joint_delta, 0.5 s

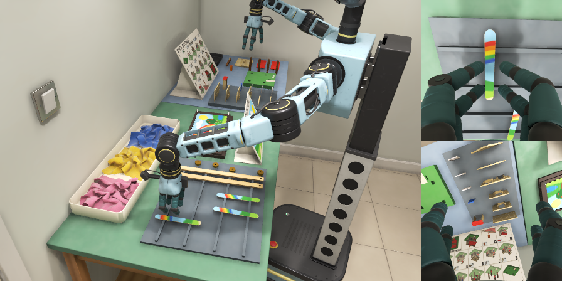R joints 91 48 -66 91 -89 115 133, 495 -251 321, 0 0 -100, 0 100 0, 112, tips 19 -66 131, 19 66 131, -19 66 131, -19 -66 131. L joints 74 88 -94 65 -81 72 -96, 361 652 73, 0 -2 -100, 32 -95 2, 19, tips 19 18 131, 19 -17 131, -19 -18 131, -19 17 131. Torso joints 708. Base. Camera -69 1231 798, 39 -74 -56, -88 -48 2

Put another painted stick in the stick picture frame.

L498500501493496496495501t500500500i500500500m500500500r500500500 B500500500
